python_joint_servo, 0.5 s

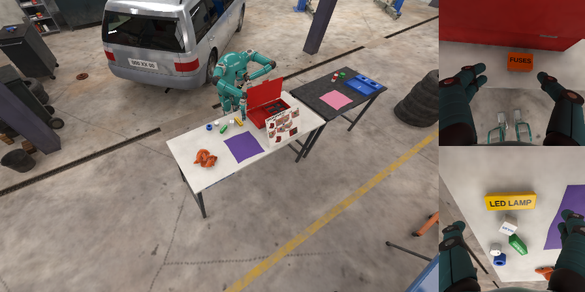R joints 102 75 -103 91 100 -75 47, 491 -377 116, -3 -14 -99, 97 -23 0, 126, tips 0 -87 138, 12 86 140, -12 86 140. L joints 101 26 -95 122 -137 85 26, 398 -52 90, 62 -13 -77, -20 -98 0, 87, tips 0 53 146, 12 -51 147, -12 -51 147. Torso joints 476. Base. Camera 1461 -1507 1495, -46 40 -79, 67 74 -1
right.servo_j([1.777, 1.306, -1.794, 1.588, 1.742, -1.316, 0.828])
right.gripper.move(0.126)
right.move_thumb(0.000, -0.087, 0.138)
right.move_index(0.012, 0.086, 0.140)
right.move_middle(-0.012, 0.086, 0.140)
left.servo_j([1.761, 0.451, -1.659, 2.137, -2.394, 1.482, 0.447])
left.gripper.move(0.087)
left.move_thumb(0.000, 0.053, 0.146)
left.move_index(0.012, -0.051, 0.147)
left.move_middle(-0.012, -0.051, 0.147)
torso.move(0.476)
base.move(0.000, 0.000, 0.000)

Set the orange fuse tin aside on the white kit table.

right.servo_j([1.779, 1.307, -1.793, 1.590, 1.742, -1.318, 0.828])
left.servo_j([1.703, 0.352, -1.739, 1.920, -2.513, 1.357, 0.400])
left.gripper.move(0.088)
left.move_index(0.012, -0.052, 0.147)
left.move_middle(-0.012, -0.052, 0.147)
